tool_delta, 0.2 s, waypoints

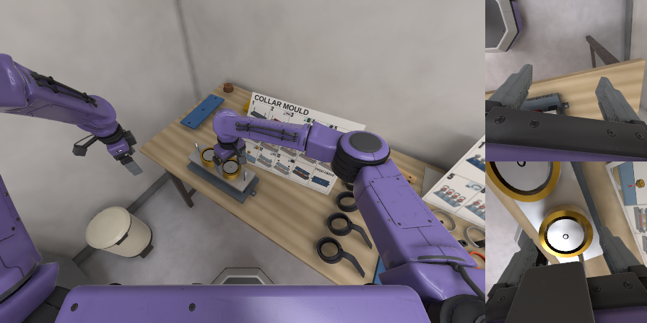R -45 586 400, 0 100 0, 77 0 64, 93. L -380 533 378, 0 100 1, -52 0 85, 92. Base. Head 0 55. Camera 1514, 0 82 57, 100 0 0

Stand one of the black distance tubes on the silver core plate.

R475515471500500496500 L500500500
